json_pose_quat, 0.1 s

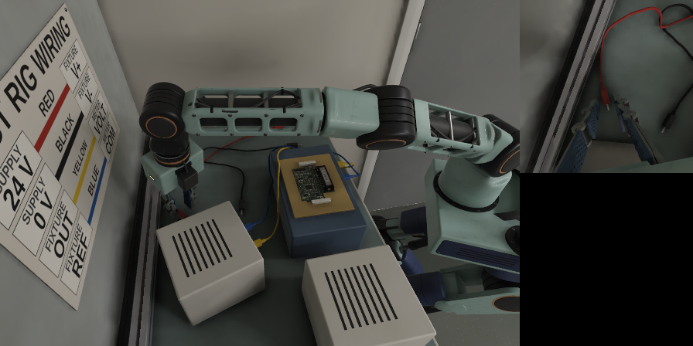R 665 300 901, 18 -9 -98, -45 -89 0, 29. Base. Camera 344 666 1447, 24 -66 -71, -95 -30 -4
{"arm": {"position": [0.665, 0.300, 0.901], "rotation": [0.024, 0.968, -0.229, 0.100], "gripper": 0.029}, "base": [0.000, 0.000, 0.000]}

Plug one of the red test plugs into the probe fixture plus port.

{"arm": {"position": [0.670, 0.299, 0.884], "rotation": [0.023, 0.967, -0.234, 0.100]}}
